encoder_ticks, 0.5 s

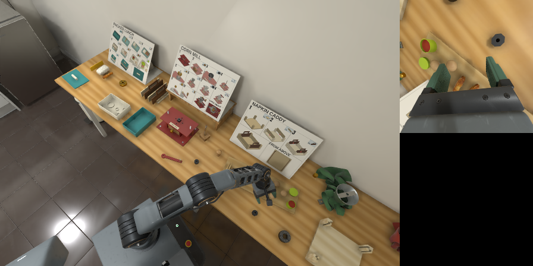R joints 103 55 66 -37 53 -60, -164 -581 90, -50 -7 -86, 30 92 -25, 75. Torso joints 530. Base. Camera -142 -107 1121, 39 -35 -85, -60 -80 5
3217,2671,2804,1632,2655,1363,75,530,0,0,2048

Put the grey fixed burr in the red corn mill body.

3345,2757,2702,1511,2581,1088,75,530,0,0,2048
